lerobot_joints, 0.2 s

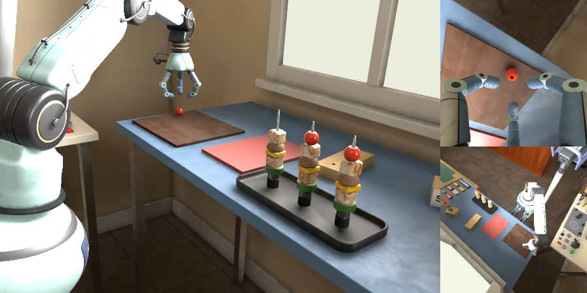R joints -46 45 54 -8 75 39, 435 460 76, 0 0 -100, 99 17 0, 50, tips 0 -33 133, 28 16 133, -29 16 133. Torso joints 190. Base. Camera -32 -816 405, 41 84 -35, 90 -43 3
{"j1.pos": -46.4, "j2.pos": 44.5, "j3.pos": 54.0, "j4.pos": -8.1, "j5.pos": 74.6, "j6.pos": 38.5, "grip.pos": 35, "thumb_x.pos": 0.0, "thumb_y.pos": -33.1, "thumb_z.pos": 133.5, "index_x.pos": 28.3, "index_y.pos": 16.5, "index_z.pos": 133.2, "middle_x.pos": -28.9, "middle_y.pos": 16.4, "middle_z.pos": 132.9, "t1.pos": 189.8, "forward.pos": 0.0, "left.pos": 0.0, "turn_left.pos": 0.0}

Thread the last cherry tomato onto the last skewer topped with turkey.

{"j1.pos": -46.3, "j2.pos": 45.2, "j3.pos": 56.0, "j4.pos": -8.2, "j5.pos": 71.8, "j6.pos": 38.8, "grip.pos": 36, "thumb_x.pos": 0.0, "thumb_y.pos": -33.1, "thumb_z.pos": 133.0, "index_x.pos": 29.3, "index_y.pos": 16.5, "index_z.pos": 133.2, "middle_x.pos": -29.1, "middle_y.pos": 16.6, "middle_z.pos": 133.0, "t1.pos": 189.8, "forward.pos": 0.0, "left.pos": 0.0, "turn_left.pos": 0.0}
